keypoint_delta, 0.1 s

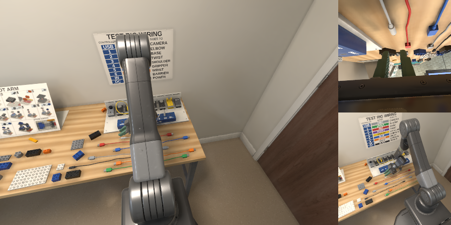R -281 695 546, -78 62 -6, 8 0 -100, 20. Base. Head -12 44. Camera 755, 0 70 72, 100 0 0

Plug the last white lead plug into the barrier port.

R501502500500500500500500500 B500500500 E500499
